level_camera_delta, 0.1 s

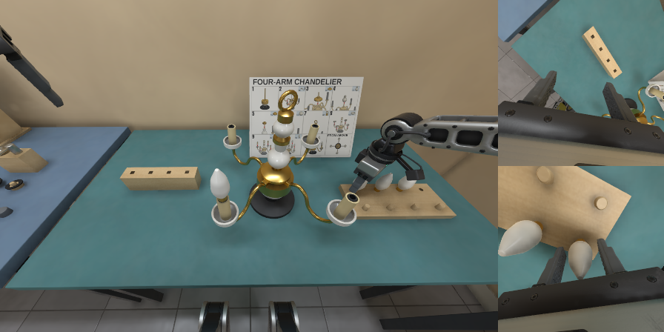R 352 425 331, 0 100 0, -80 0 -60, 51. L -354 121 244, -8 98 20, 77 -7 64, 76. Base. Head 0 46. Camera 478, 0 72 70, 100 0 0

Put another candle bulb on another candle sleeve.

R499500501500500500467 B500500500 E501499
